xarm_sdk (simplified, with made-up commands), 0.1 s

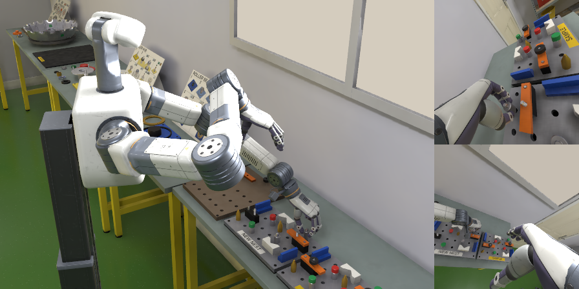R 461 -150 454, 0 0 -100, 100 0 0, 96, tips 15 -12 123, 21 106 124, 4 106 125, -13 107 122, -28 104 102. L 673 -31 40, 4 -3 -100, -78 62 -5, 14, tips 15 -33 124, 23 -63 125, 6 -62 125, -10 -43 56, -22 -42 51. Base. Camera 133 -1459 1126, 14 88 -44, 99 -16 -1
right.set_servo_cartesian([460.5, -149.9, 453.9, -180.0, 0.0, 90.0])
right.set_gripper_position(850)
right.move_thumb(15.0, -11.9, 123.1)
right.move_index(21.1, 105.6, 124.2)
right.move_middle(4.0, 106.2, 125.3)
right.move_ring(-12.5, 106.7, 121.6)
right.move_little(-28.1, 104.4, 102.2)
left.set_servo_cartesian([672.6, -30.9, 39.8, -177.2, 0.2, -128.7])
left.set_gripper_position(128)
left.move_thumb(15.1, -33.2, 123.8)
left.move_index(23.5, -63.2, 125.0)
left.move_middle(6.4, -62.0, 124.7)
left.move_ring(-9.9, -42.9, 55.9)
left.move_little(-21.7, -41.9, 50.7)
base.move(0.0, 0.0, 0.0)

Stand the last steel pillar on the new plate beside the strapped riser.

right.set_servo_cartesian([460.5, -150.0, 454.0, -180.0, 0.0, 89.9])
left.set_servo_cartesian([672.4, -31.3, 33.2, -177.2, 0.2, -128.7])
left.set_gripper_position(1)
left.move_thumb(15.5, -45.2, 119.8)
left.move_index(22.6, -57.4, 123.2)
left.move_middle(6.1, -56.2, 122.4)
left.move_ring(-10.0, -43.1, 55.8)
left.move_little(-21.3, -41.9, 50.6)
base.move(0.0, -0.1, 0.0)
